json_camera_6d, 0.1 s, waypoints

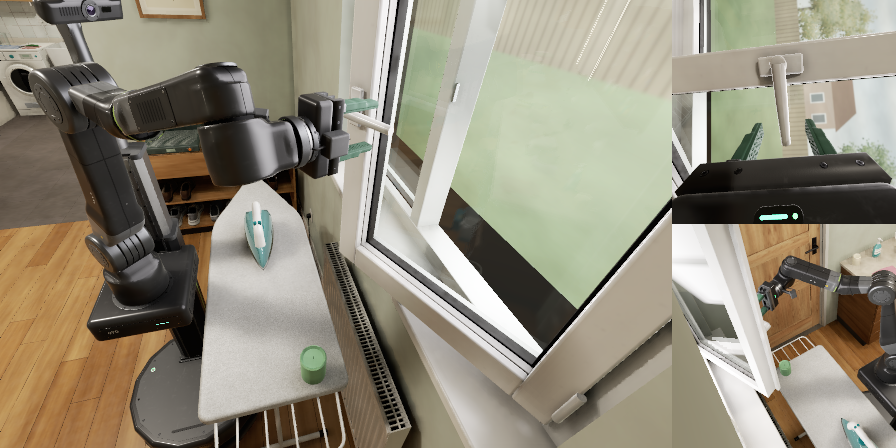R 49 -159 507, 76 -33 56, 8 -81 -59, 60. Camera 1704, 4 -79 -62
{"arm": {"position": [0.049, -0.159, 0.507], "rotation": [-0.644, -0.493, 0.584, 0.084, -0.805, -0.587], "gripper": 0.060}}

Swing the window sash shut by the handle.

{"arm": {"position": [0.072, -0.171, 0.524], "rotation": [-0.639, -0.497, 0.587, 0.085, -0.805, -0.588], "gripper": 0.060}}
